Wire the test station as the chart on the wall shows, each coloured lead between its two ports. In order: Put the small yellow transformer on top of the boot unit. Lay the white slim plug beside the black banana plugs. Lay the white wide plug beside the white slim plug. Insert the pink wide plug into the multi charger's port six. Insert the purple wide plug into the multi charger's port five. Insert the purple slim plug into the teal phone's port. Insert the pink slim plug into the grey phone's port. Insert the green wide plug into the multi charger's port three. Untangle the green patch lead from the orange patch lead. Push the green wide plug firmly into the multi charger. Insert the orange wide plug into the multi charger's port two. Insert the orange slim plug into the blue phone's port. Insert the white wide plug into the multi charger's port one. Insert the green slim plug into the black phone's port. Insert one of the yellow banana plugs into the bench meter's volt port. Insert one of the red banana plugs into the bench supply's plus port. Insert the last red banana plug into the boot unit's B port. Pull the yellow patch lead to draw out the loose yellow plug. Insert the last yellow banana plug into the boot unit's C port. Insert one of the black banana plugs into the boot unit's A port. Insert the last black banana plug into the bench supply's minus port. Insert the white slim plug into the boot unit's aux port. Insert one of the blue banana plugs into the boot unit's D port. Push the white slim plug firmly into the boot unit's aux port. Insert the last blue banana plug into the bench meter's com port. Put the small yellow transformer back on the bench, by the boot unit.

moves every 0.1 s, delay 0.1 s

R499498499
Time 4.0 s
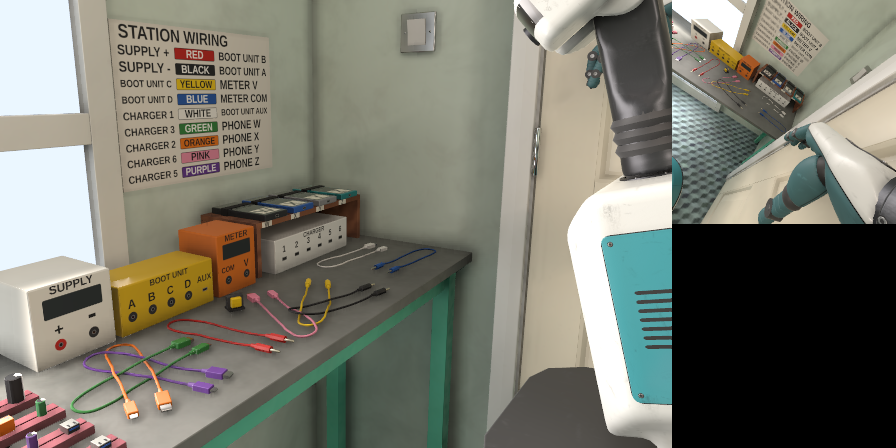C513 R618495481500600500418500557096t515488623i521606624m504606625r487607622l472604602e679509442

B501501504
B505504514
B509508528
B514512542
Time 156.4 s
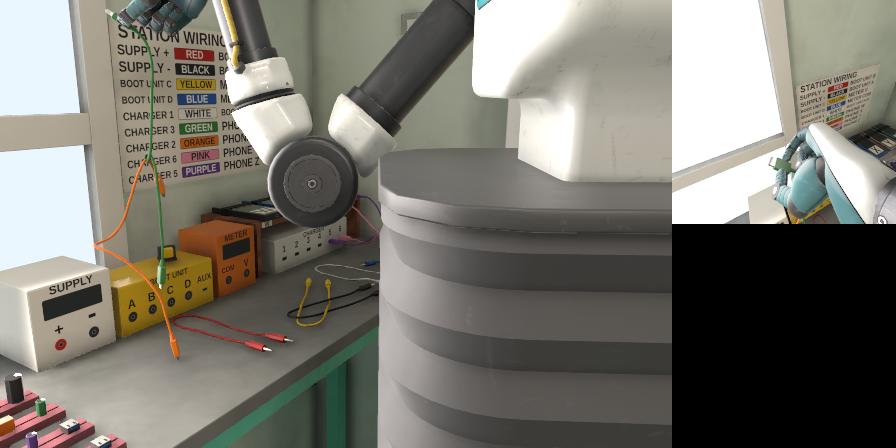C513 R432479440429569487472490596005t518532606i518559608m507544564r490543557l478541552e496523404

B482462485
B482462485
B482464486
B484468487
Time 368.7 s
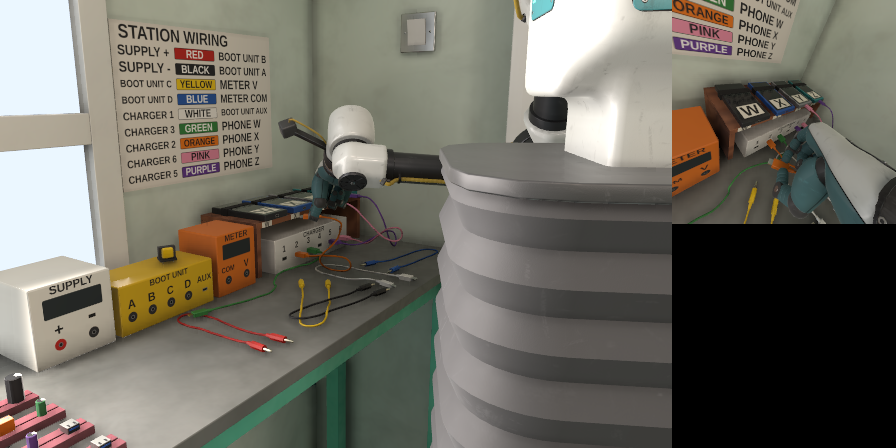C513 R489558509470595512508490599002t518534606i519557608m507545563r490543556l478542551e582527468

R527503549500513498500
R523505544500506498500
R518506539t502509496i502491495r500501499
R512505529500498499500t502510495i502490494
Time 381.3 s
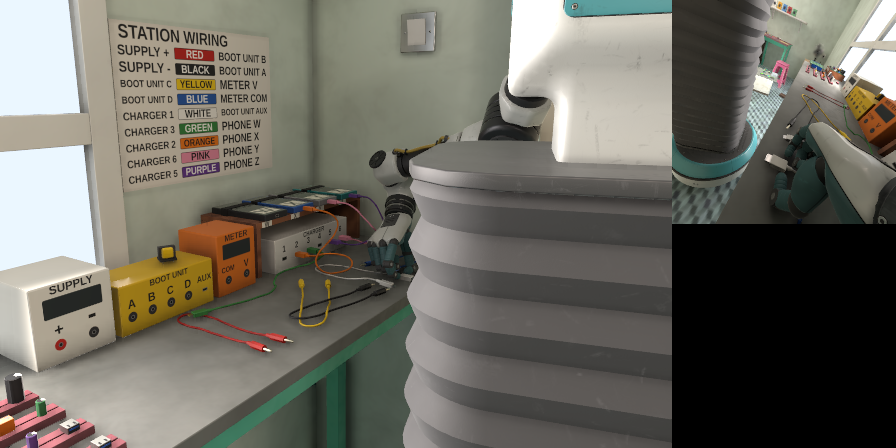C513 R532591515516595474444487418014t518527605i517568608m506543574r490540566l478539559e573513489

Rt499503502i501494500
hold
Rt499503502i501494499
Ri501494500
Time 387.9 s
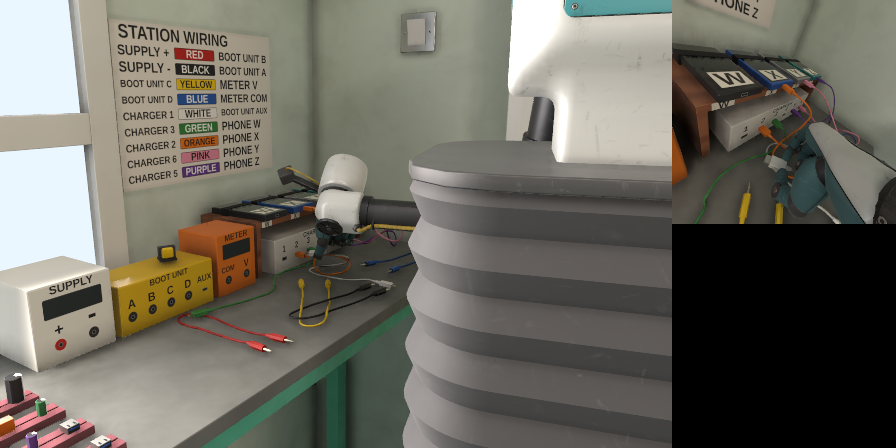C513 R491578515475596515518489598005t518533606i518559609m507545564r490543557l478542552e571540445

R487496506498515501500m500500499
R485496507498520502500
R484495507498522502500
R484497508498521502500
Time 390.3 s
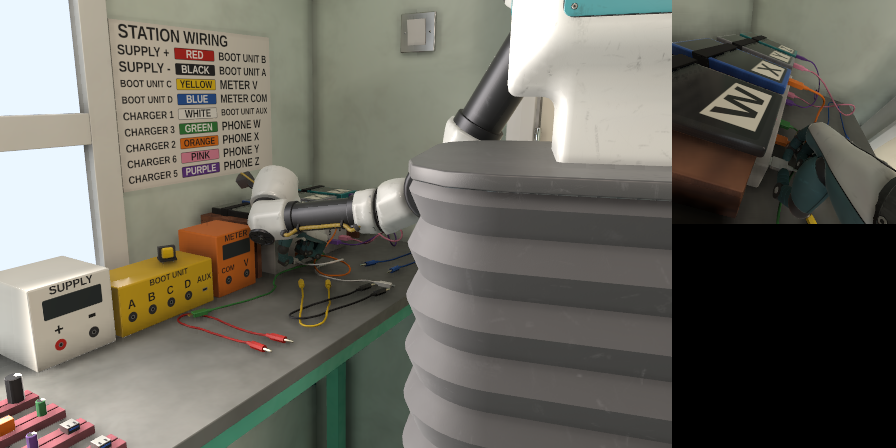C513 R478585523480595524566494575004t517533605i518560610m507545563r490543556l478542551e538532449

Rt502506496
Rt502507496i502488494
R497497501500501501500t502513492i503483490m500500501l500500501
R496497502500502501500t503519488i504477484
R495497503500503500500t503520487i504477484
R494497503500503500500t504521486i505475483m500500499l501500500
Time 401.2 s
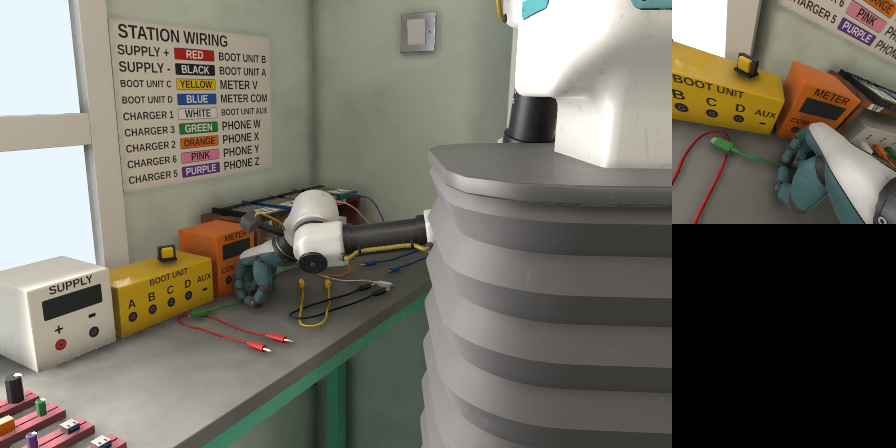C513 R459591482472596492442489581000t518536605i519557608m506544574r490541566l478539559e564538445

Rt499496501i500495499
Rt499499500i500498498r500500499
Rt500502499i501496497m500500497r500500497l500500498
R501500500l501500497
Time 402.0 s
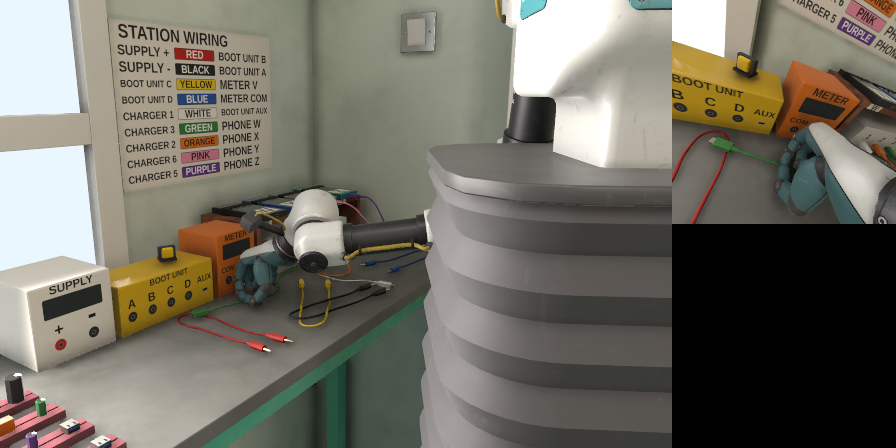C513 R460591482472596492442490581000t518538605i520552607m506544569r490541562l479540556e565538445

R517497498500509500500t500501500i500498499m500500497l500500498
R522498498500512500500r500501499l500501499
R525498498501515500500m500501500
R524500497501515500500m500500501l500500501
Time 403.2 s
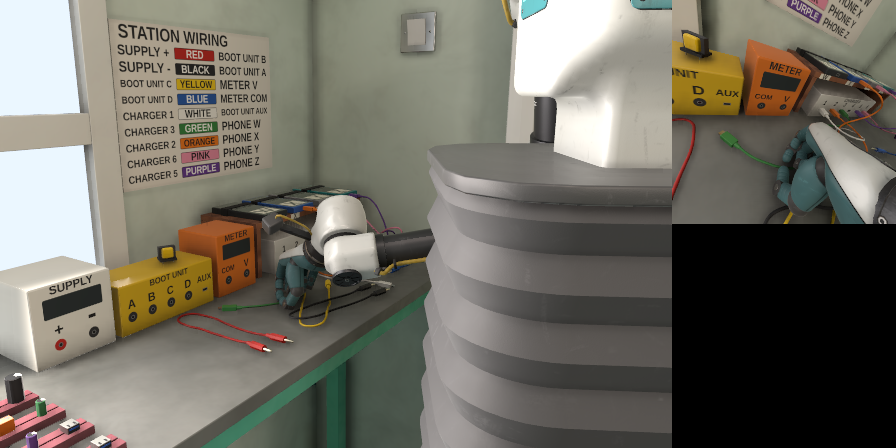C513 R475591481470595501467489594003t518535605i518562608m506543571r490541562l479540557e576538440

Rt499488503m500500502r500500502l500500502
Rt499489502r500500502
hold
R500501498t498493501r500499501
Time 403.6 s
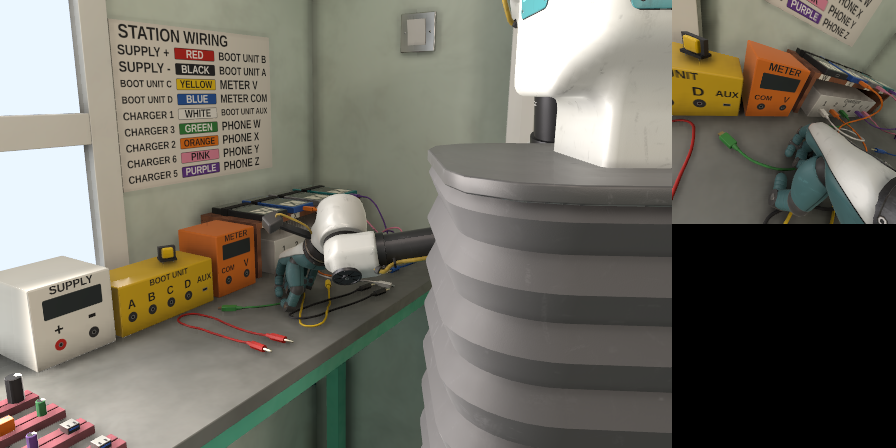C513 R475591482470595500467489594016t518525605i517568608m506543574r490541565l479539560e576538441

R500499498t498494502r500499501
R501494498
R500489498
R496484498t500502500i500497500
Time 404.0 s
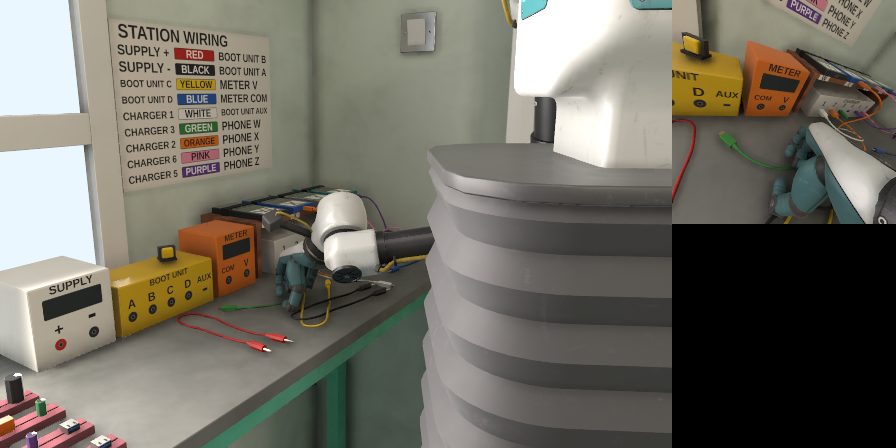C513 R476590481471596500467490594022t516520607i517568608m506544574r490540566l479539560e576538441

R490480496500497500500t500504499
R481481492500494500500t501505499
R472485487500491500500t501505500
R469492484500490500500t501504500
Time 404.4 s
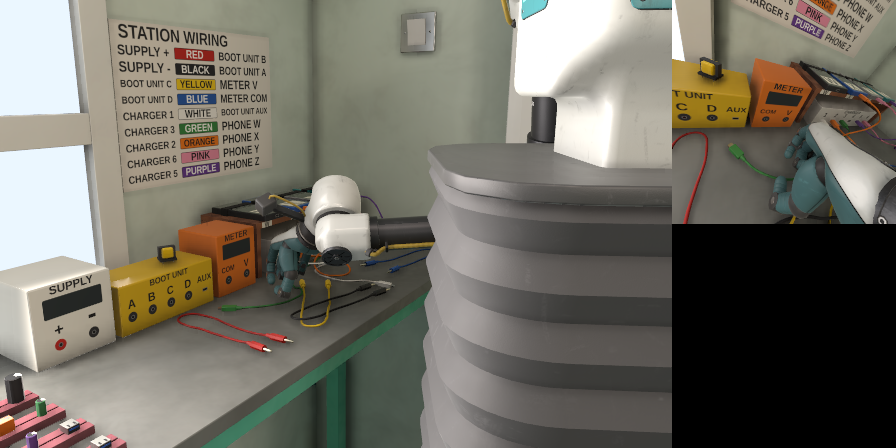C513 R471583479470595499463489592016t517524606i517566608m506543574r490540566l479539560e575538441

R470496485500491500500
R477499488500493500500i501497499m500500499r500500499l500500499
R484499491500496500500t500501500i500500501m500500501r499500500l500499500
R492499494500498500500i500498500m499500500l500500499
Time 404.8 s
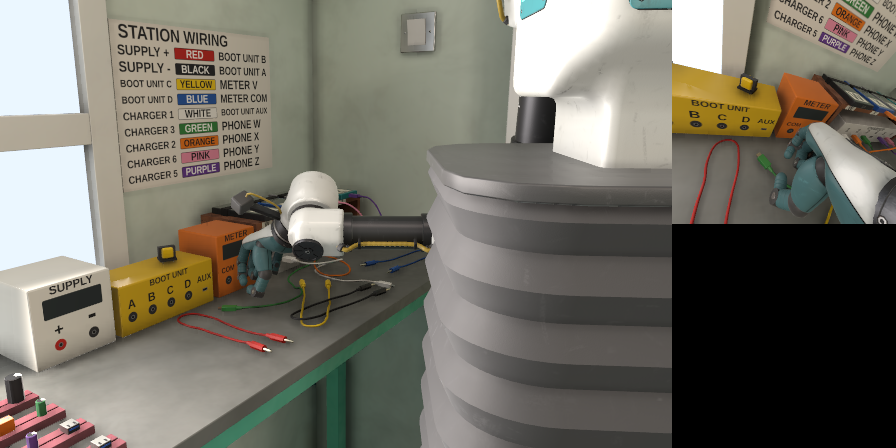C513 R461582474471596496453490587012t518527606i518564607m506543573r490540565l479539559e566540437

Ri500501500m500500501r500500501l501500500
R499499498i500501500
hold
hold
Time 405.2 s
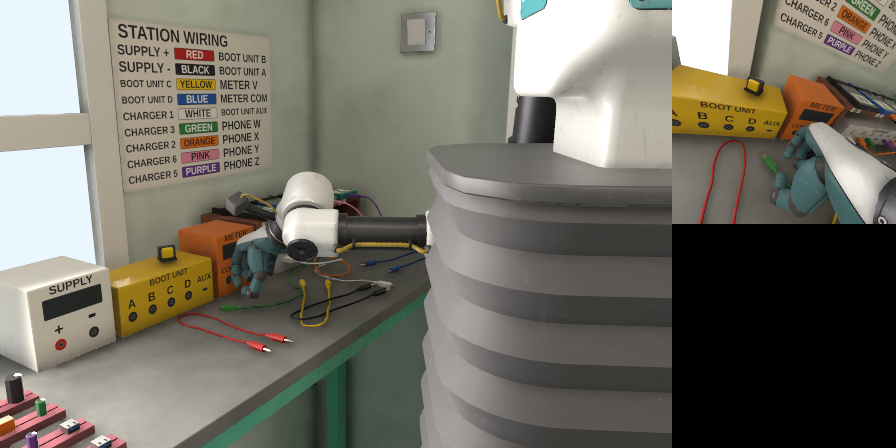C513 R459582473471596495452490587012t517528606i518565608m506543574r490540566l479539559e564540436

R498502500500508500500
R495506501500517500500
R492509500501522500500
R492510500501523500500
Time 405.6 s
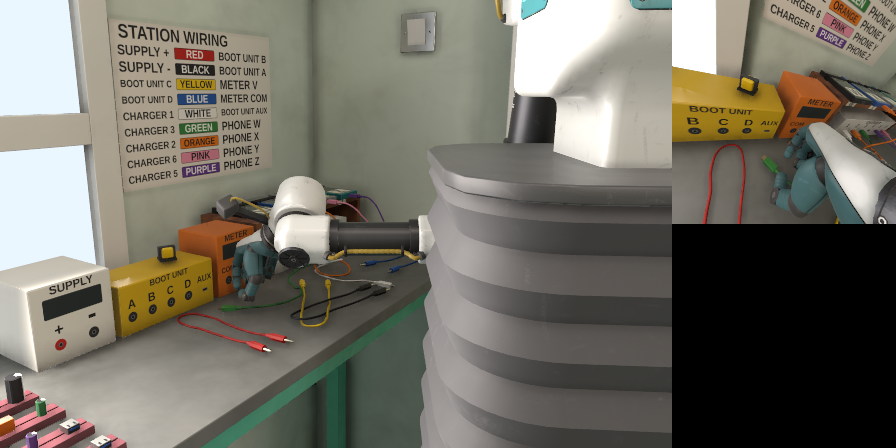C513 R458584473470596499464490593012t517528606i518566608m506543574r490540566l479539559e561541433

R492509500500523500500
R493508500500521500500
R495510500500514500500
R499512499
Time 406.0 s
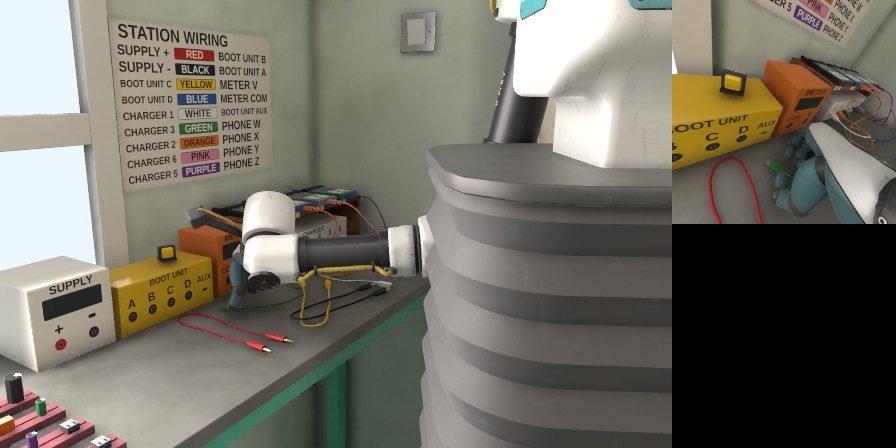C513 R455588474471595508493490599012t517528606i518566608m506543575r490540566l479539559e550541427

R500510499
R500506499
hold
Rt500504502i500495500
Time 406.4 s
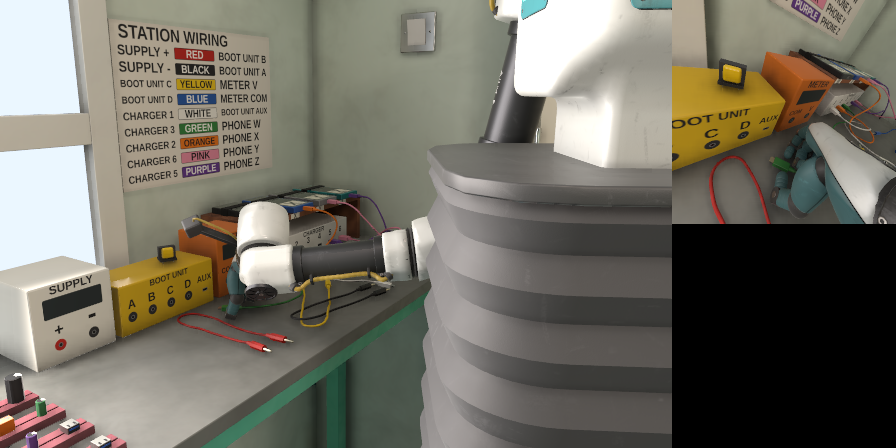C513 R455591474471595509495490599011t517529605i518566608m506543575r490540566l479539559e548541426

Rt500504502
Ri501495500
Ri501495500
Rt500501501i501495500
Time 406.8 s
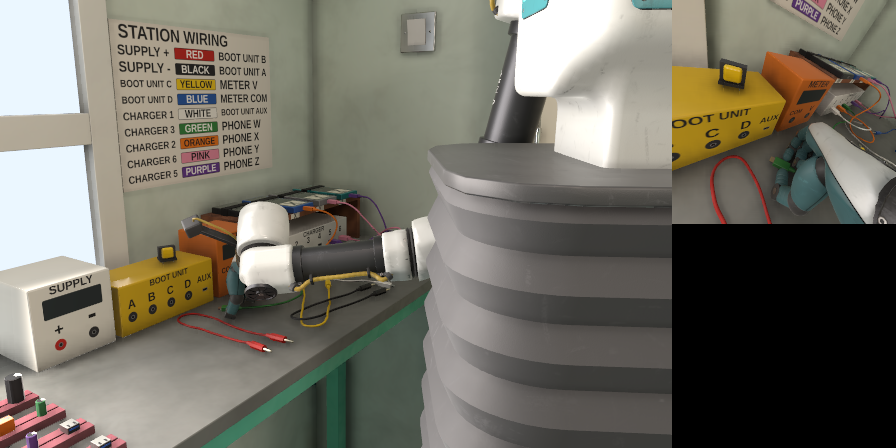C513 R455591473471595508495490599005t518533605i518560608m506543574r490540566l479539559e548540426

Rt499502501i500495500
Rt500499501i500498499
Rt500502499i501496497m500500498r500501498l500500499
Rt500505498i501494496m500500497r500500497l500500497
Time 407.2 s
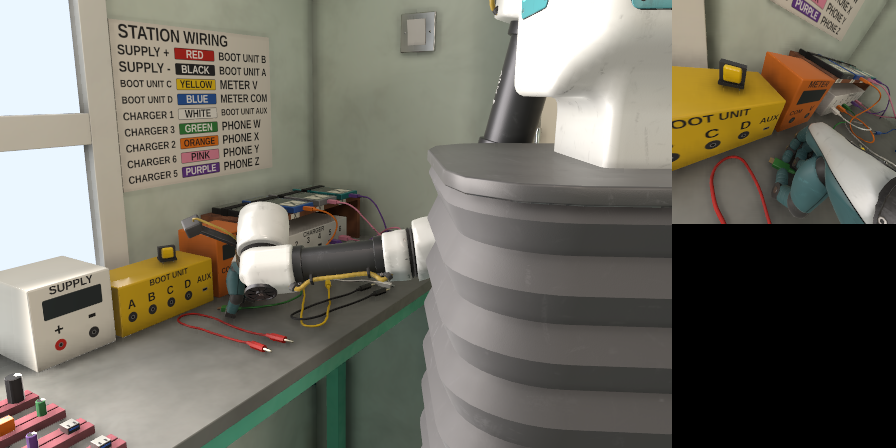C513 R455591474471595508495490599003t518533605i518557608m506543574r490540566l479539559e548540426

Rt500506498i501494496m500500497r500500497
Rt500507498i501492496m500500497r500500497l501500497
R501499500m500500497r500500497
R501495500m500500497r500500497l501500498
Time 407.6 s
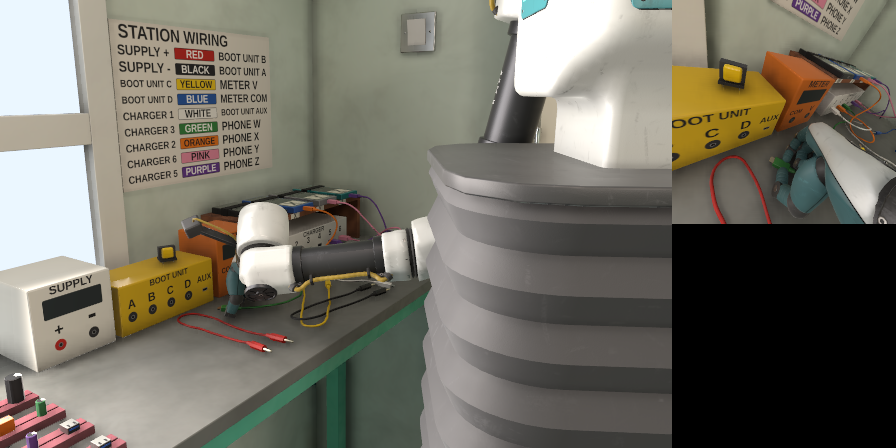C513 R455591473471595508495490599002t518534605i518558608m507544570r490540562l479539556e548541426

R500491500m500500497r500500497l500500498
R500486499t500506497m500500497l500500498
R500484499t500503498i501495497m500500497r500501497l500500498
R501484499t500502499i501496498m500500497l500501499
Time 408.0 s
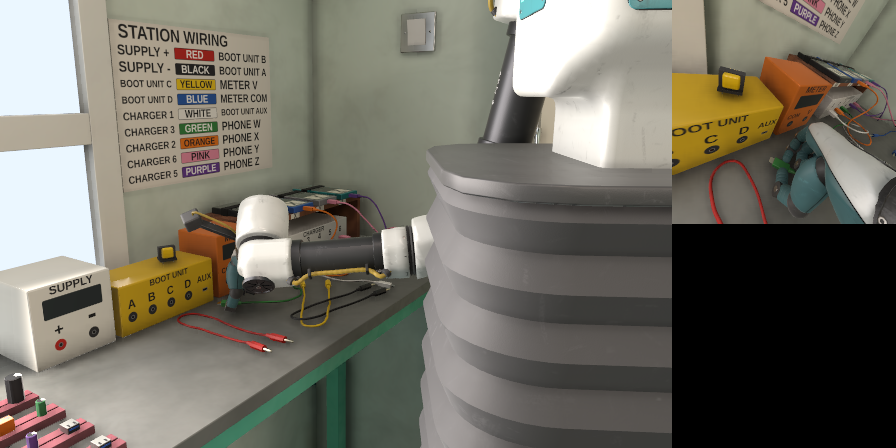C513 R455588474472595509495490599002t518534606i518557608m507544567r491540559l479539553e548541426

R501489500m500501498
R501494500r499502500l500501500
Rm500501500l500501500
R500498499
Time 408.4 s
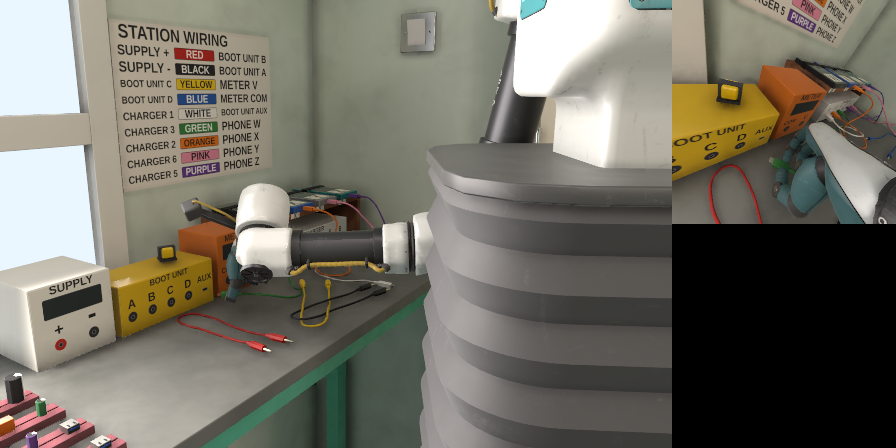C513 R455585474472596508495490599002t518534606i519557608m507544564r490542558l479540553e549541426

hold
R500495499500501500500t500503498
R502488499
R505478501500502500500r500500499l500500499
R510467503500503500500
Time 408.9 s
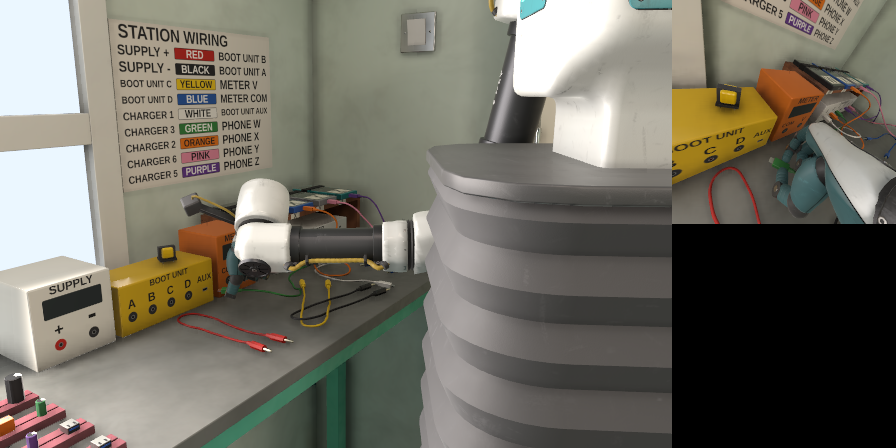C513 R455582474472595509496490599002t518534606i519557608m507545564r490542558l478541553e549541426

R514460508501503500500
R520457513500504499500t500504498i501495498m500500499
R525460519500504499500i501494497r500501499
R531465523500505500500t500506497i501493496l500501499
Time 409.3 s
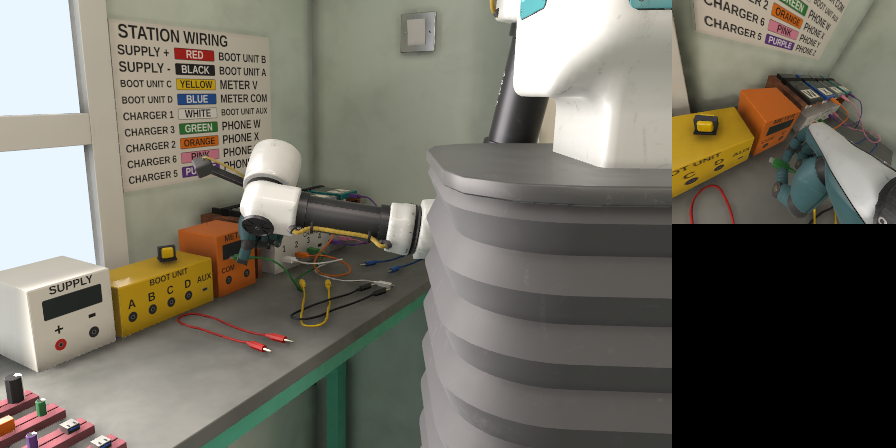C513 R462567478472596510501490599002t518534606i519557608m507545564r490542557l478541552e551541429

R534473527500506500500i501492496m500500499
R536480530500507500500i501493497
R535486533500507499500t500507496i501492496
R535491535501507499500t500504498i501495498
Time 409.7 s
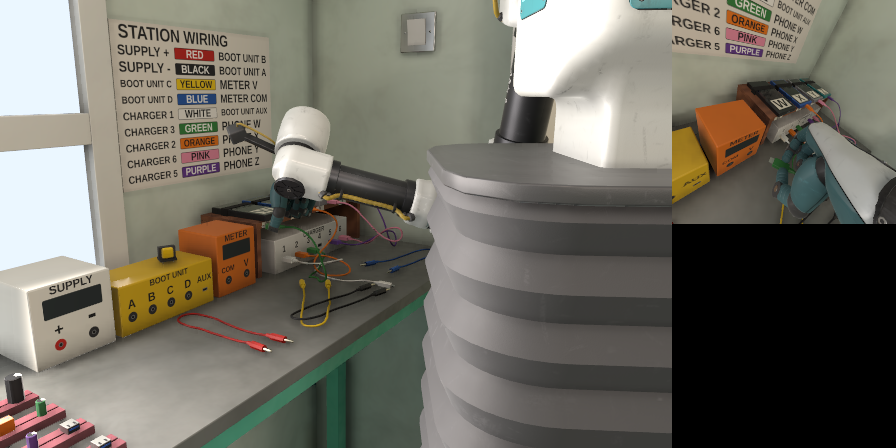C513 R475558490473595512509490599002t518534606i518557609m507545563r490543556l478542551e560538444

R534496537501507499500i501495497
R531500538500507500500t500503498
R525505538500505500500
R516509536m500500501l501500501
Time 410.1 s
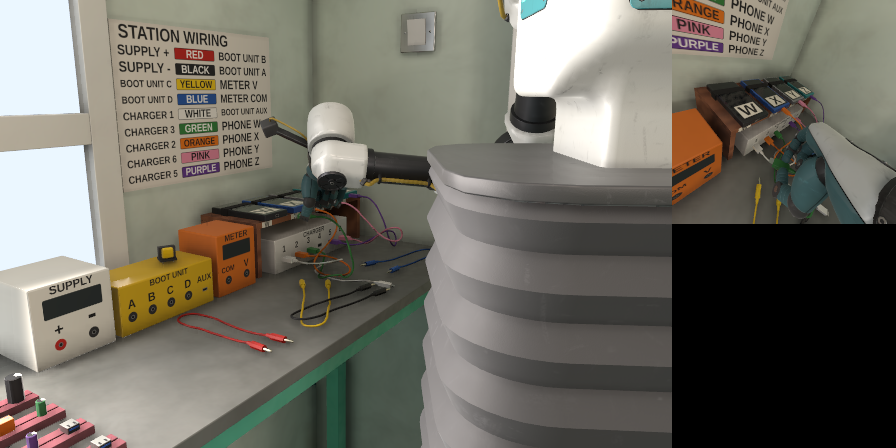C513 R487557505474595515517489598002t518534606i518557609m507545563r490543556l478542551e574527466

R506510529500499499500
R499508519500498499500t500504498
R496505510500498500500t500505497i501494497
Rt500503498i501496498m500500499
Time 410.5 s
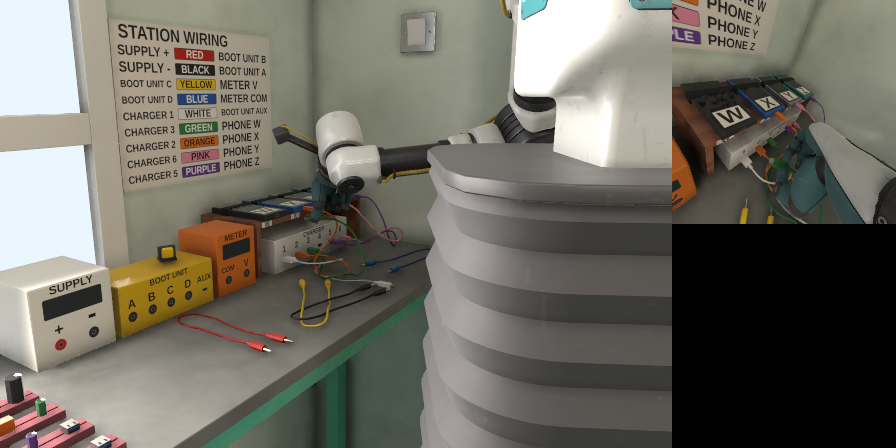C513 R489562516475596515517490598002t518534606i518557609m507545564r490543556l478542552e578516479

hold
hold
R496499501500502500500m500500501
R492499502499506500500
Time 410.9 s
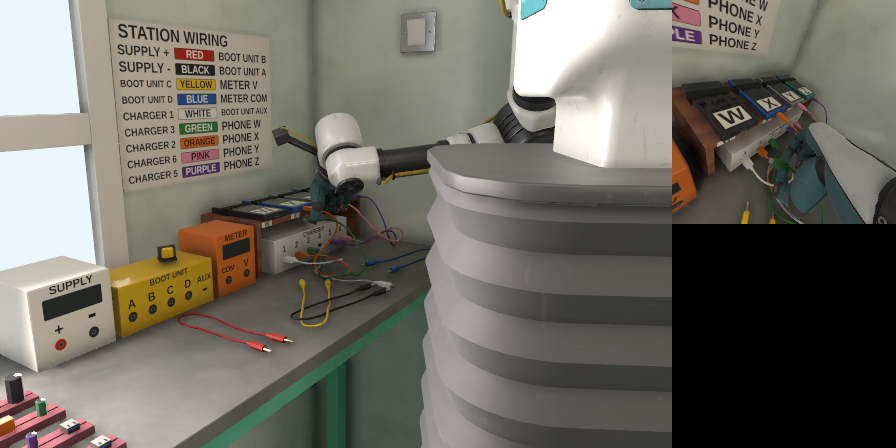C513 R489562516474596514516490598002t518534606i519557609m507545563r490543556l478542552e578516479

R487498504498511500500
R484498505498516500500
R483498506497519501500
R483499507497521501500
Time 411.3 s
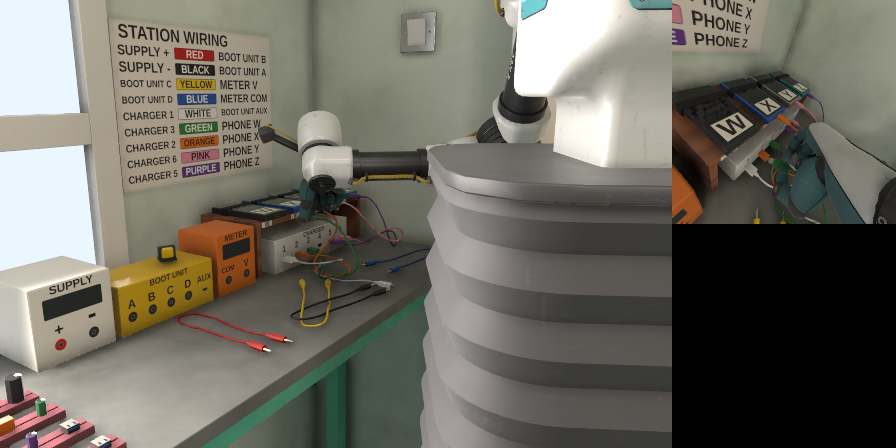C513 R484562518476596516532492594002t518534606i519557609m507545564r490543556l478542552e569522474

R483499507497519501500
R484499507498516501500
R486499506499509501500
R490498504
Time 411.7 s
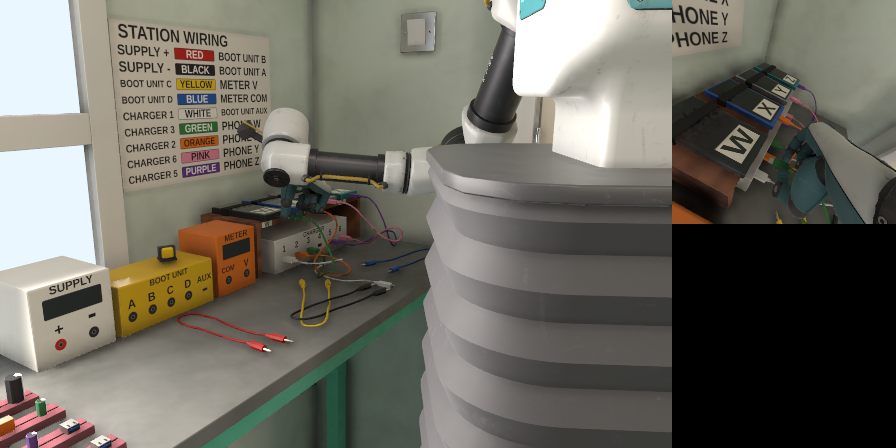C513 R478562521479596517554497584002t518534606i519557609m507545564r490543556l478542552e552527468

R495498502500501500500
hold
hold
hold
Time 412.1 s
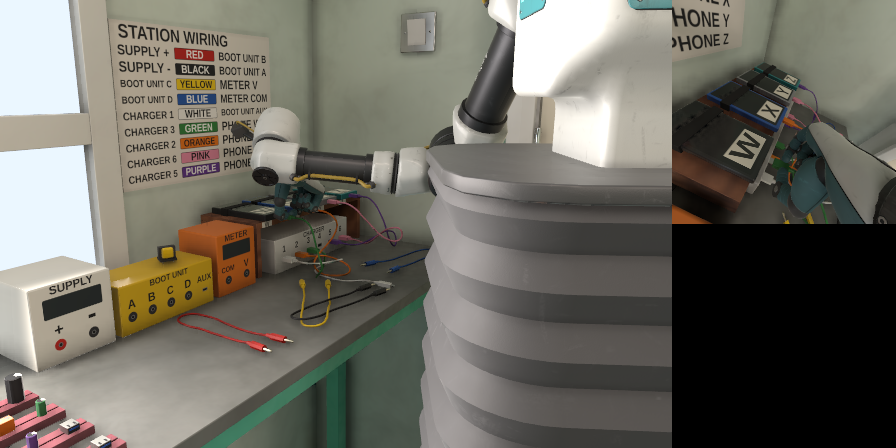C513 R476562522479596517555497583002t518534606i519557609m507545564r490543556l478542552e548527467

hold
R499498500498500501500
R497498502497501502500
R496498503497501502500
R496499502
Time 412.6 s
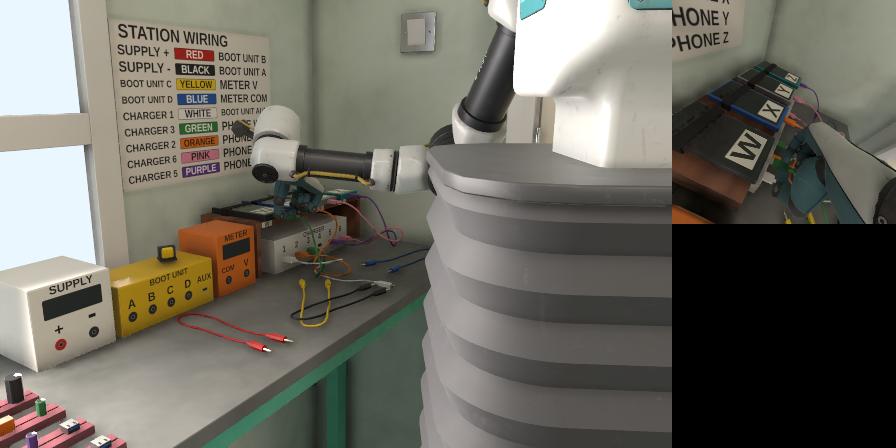C513 R475562523478596515556500583002t518534606i519557609m507545564r490543556l478542552e547526467

R496498501500501501500
R497497501500502501500
R498498500500502500500t501504498i501495498
R498498500t501505497i501494497m500500499
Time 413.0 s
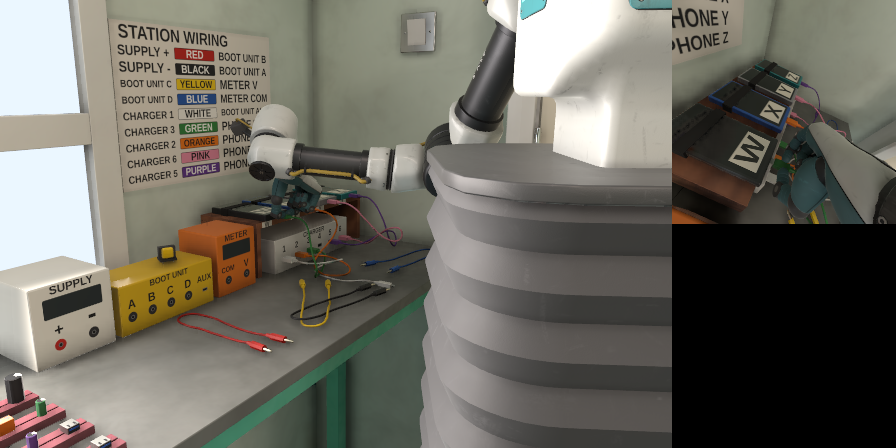C513 R474562524477596514557501582002t517534606i519557609m507545564r490543556l478542552e546526468

Rt501506497i501493496
Ri501492496l500500499
Rt501507496i501491495
R498498500500501500500t502513492i503486491m500500501l500499500
R496498501500503500500t504520487i505480485
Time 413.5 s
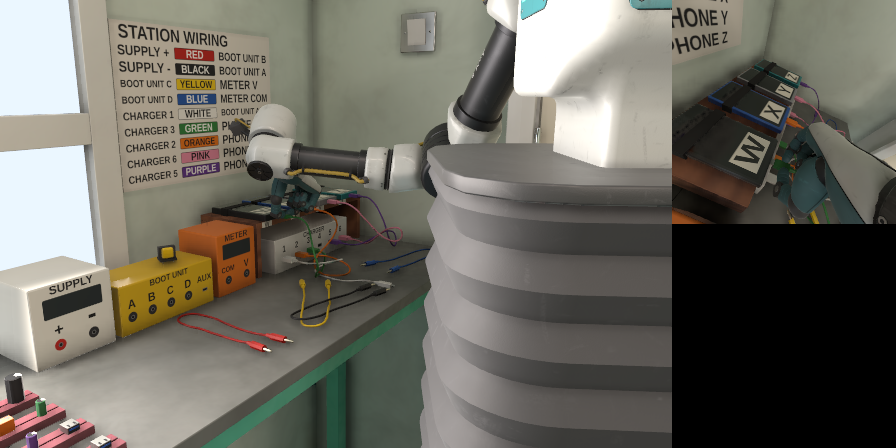C513 R474562524478596515558501582002t517534606i518558609m507545563r490543556l478542551e545526467

R494498502500504500500t504521487i505479485
R492498503500504501500t504522486i505478484m500500499
R491498504500503501500l500501500
R489498504501503500500i505477484
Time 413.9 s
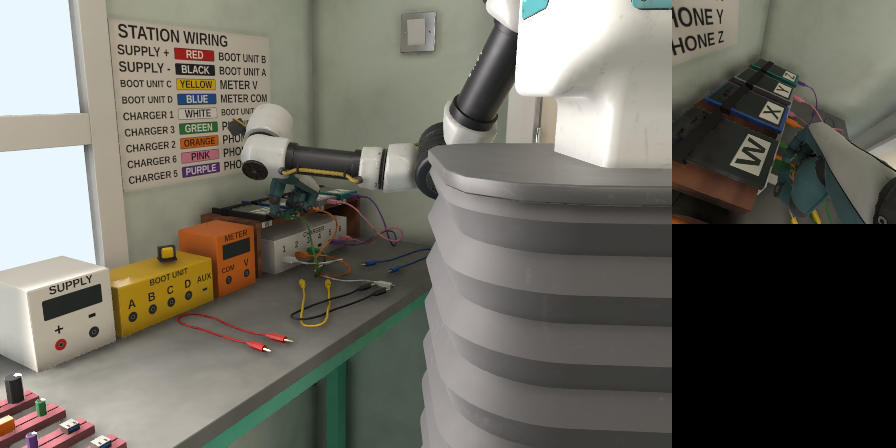C513 R473562524478596515561501579002t516535606i518558609m507545564r490543556l478541551e542526467

R490498504501503500500
hold
hold
hold
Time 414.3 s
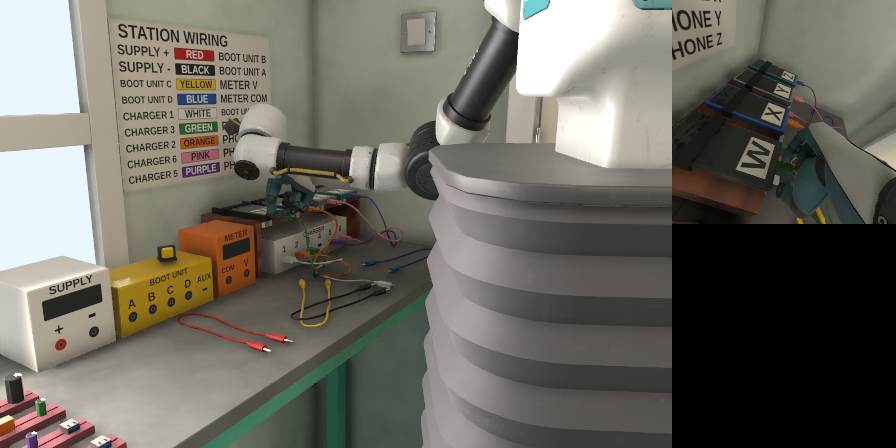C513 R471562525479596517564501576001t514535605i518558610m507545563r490543556l478542551e538525466

hold
hold
hold
hold
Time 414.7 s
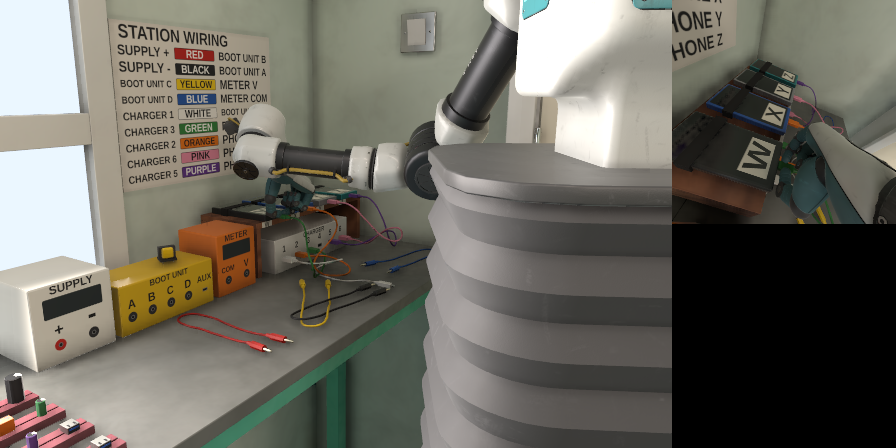C513 R471562525479596517564501576001t514536605i518558610m507545563r490543556l478542551e538525466

R497498500t505512493i503486491
R498498500t500501499i500498499
R499498499t500498500i500502500
R500497499t500496500i500504500
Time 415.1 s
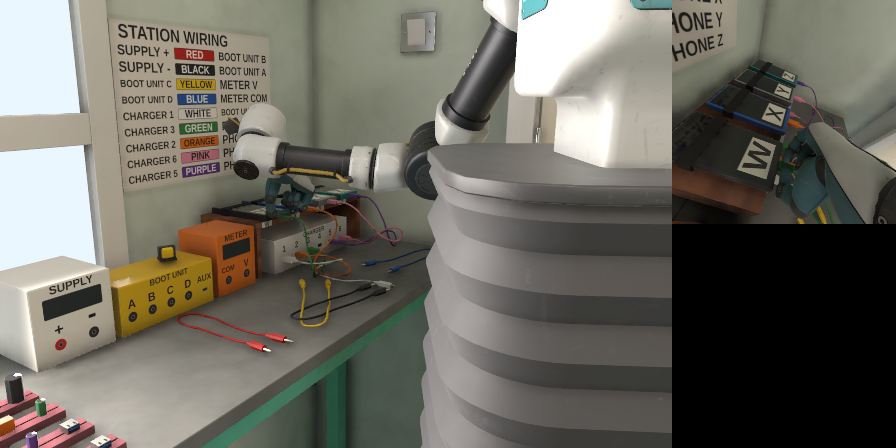C513 R471562525478596517564501577001t514535605i518558610m507545563r490543556l478542551e539525466

R502492498t501493502i500507499m500499502r500499502l500499501
R504486495500499500500t502498501i500503499m500499505r500498503l501498502
R508483489501495501500t502494501i499507498m500500506r500497504l500499502
R512483481503491502500i499505499m500500506r500499506l501498503
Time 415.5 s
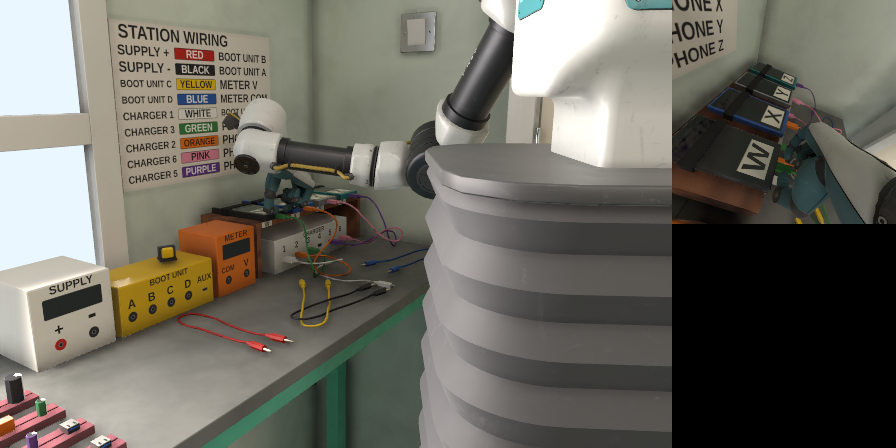C513 R471559524478596517563501577009t515530606i518564609m507544566r490541558l478540553e540525467

R511485466505486502500t501496500i499504499m500500506l501499505
R507488454506484502500r500500504
R498499447506486501500m500500503l501500504
R489511446506490499500i500499500r500500502l500500502
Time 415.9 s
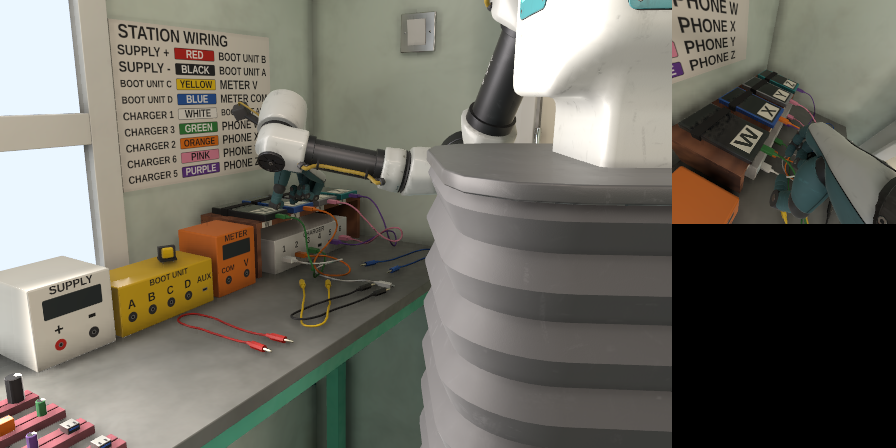C513 R475554511472594518549497587016t517526606i517569608m507544573r490540564l479539558e551529465

R485525449505496498500
R486534455504502498500r500500501
R492543462503508498500
R499547470501513498500
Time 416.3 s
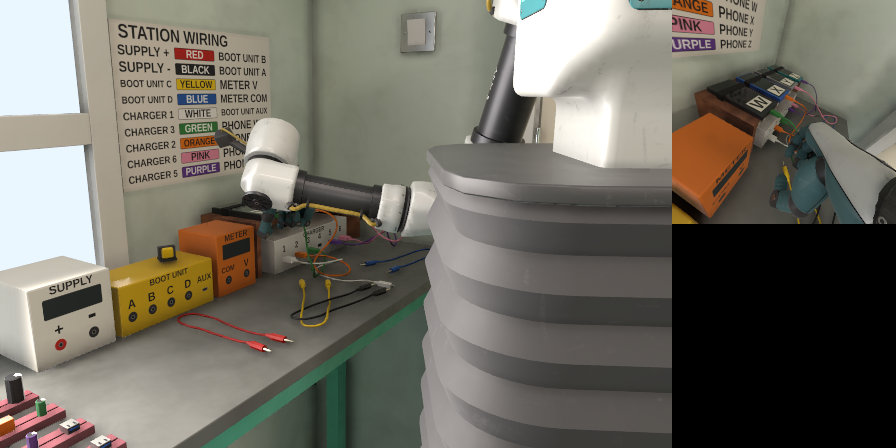C513 R471564493474594523546491589015t517526606i517568608m507544574r490540566l478539559e549538443

R511544487500520498500
R522537505499526498500
R528524521499525499500
R528513528499521499500
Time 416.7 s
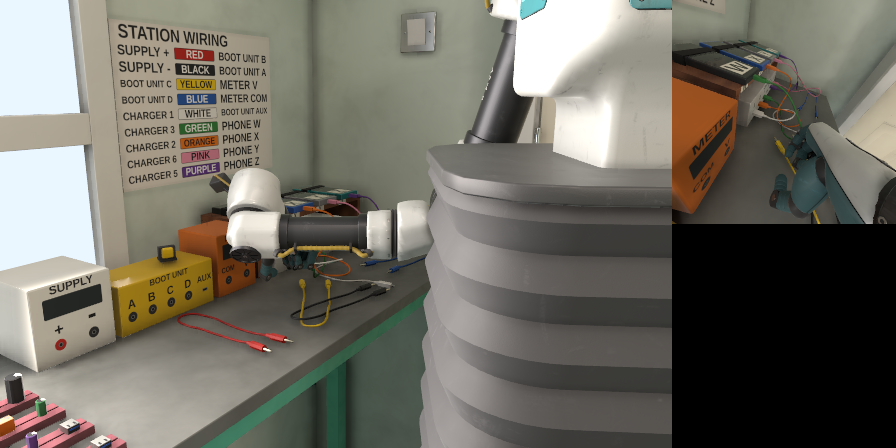C513 R476581490484594530568489572015t517526606i517568608m507544574r490540566l478539559e544539434

R521504525499515500500
R514500517499510500500
R507498507
hold
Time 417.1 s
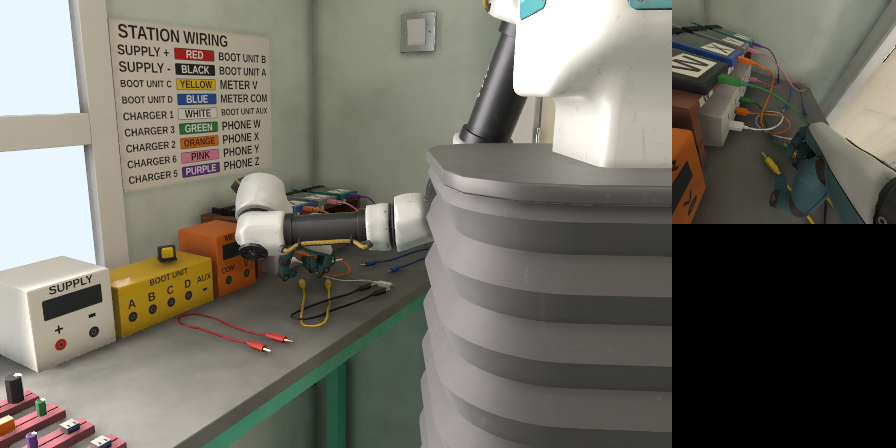C513 R484583499490595531580490559015t517526606i517568608m507544574r490540566l478539559e544537442

hold
hold
hold
R499509507
R498518512500501500500
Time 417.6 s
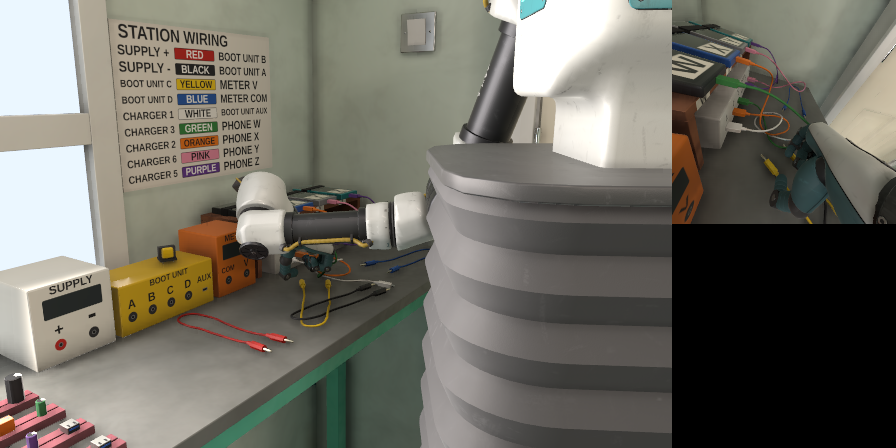C513 R484583499490595531580490558015t517526606i517568608m507544574r490540566l478539559e544537443

R498521511
R499516504
R499510499
R500505498
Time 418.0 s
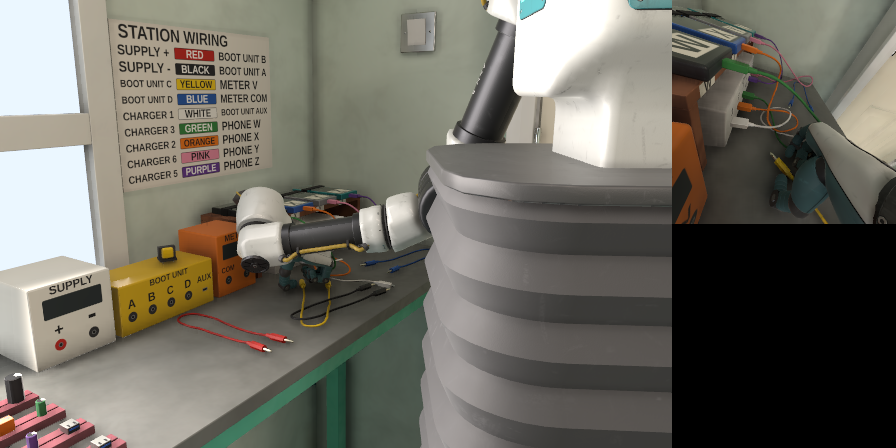C513 R483591503490595531581489558015t517526606i517568608m507544574r490540566l478539559e541536444

hold
Rt500498502
Rt500503502i501495500
hold
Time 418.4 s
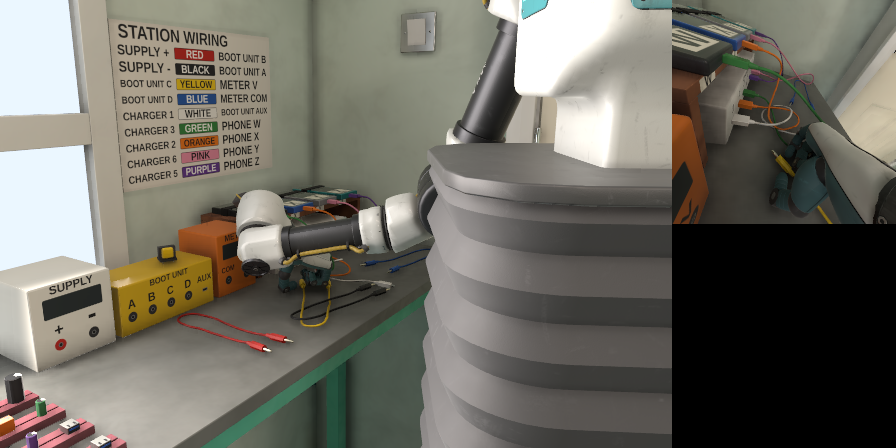C513 R483591503489594531581490558014t517527605i517568608m507544574r490540566l478539559e540536444

Ri500495500
Rt500502501i500495500
Rt500502501i501495500
Rt500498501i501495500
